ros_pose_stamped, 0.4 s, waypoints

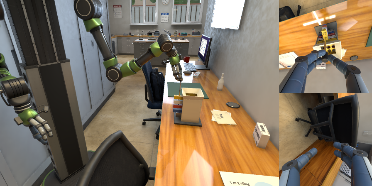R 301 -192 168, 74 16 -66, 63 18 75, 42, tips 0 -30 145, 12 29 147, -12 29 147. L 498 533 289, 34 11 -93, -24 97 2, 7, tips 0 13 145, 12 -8 147, -12 -13 147. Base. Camera 939 -296 600, -63 66 -41, 73 68 -1
right_pose: {position: {x: 0.3007, y: -0.1924, z: 0.1679}, orientation: {x: 0.557, y: 0.721, z: 0.316, w: 0.266}}
right_gripper: {position: 0.0422}
right_thumb: {thumb_x: 0.0000, thumb_y: -0.0303, thumb_z: 0.1452}
right_index: {index_x: 0.0115, index_y: 0.0290, index_z: 0.1467}
right_middle: {middle_x: -0.0115, middle_y: 0.0290, middle_z: 0.1467}
left_pose: {position: {x: 0.4979, y: 0.5334, z: 0.2887}, orientation: {x: -0.117, y: 0.976, z: 0.033, w: 0.179}}
left_gripper: {position: 0.0069}
left_thumb: {thumb_x: 0.0000, thumb_y: 0.0135, thumb_z: 0.1450}
left_index: {index_x: 0.0115, index_y: -0.0084, index_z: 0.1470}
left_middle: {middle_x: -0.0115, middle_y: -0.0126, middle_z: 0.1474}
base: {forward: 0.0000, left: 0.0000, turn_left: 0.000}

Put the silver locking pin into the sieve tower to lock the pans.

right_pose: {position: {x: 0.3000, y: -0.1928, z: 0.1680}, orientation: {x: 0.557, y: 0.720, z: 0.316, w: 0.266}}
right_gripper: {position: 0.0424}
right_thumb: {thumb_x: 0.0000, thumb_y: -0.0300, thumb_z: 0.1458}
right_index: {index_x: 0.0115, index_y: 0.0289, index_z: 0.1469}
right_middle: {middle_x: -0.0115, middle_y: 0.0289, middle_z: 0.1469}
left_pose: {position: {x: 0.4975, y: 0.5330, z: 0.2151}, orientation: {x: -0.115, y: 0.976, z: 0.041, w: 0.181}}
left_gripper: {position: 0.0000}
left_thumb: {thumb_x: 0.0000, thumb_y: -0.0008, thumb_z: 0.1389}
left_index: {index_x: 0.0115, index_y: -0.0078, index_z: 0.1468}
left_middle: {middle_x: -0.0115, middle_y: 0.0063, middle_z: 0.1390}
base: {forward: 0.0002, left: -0.0008, turn_left: 0.000}
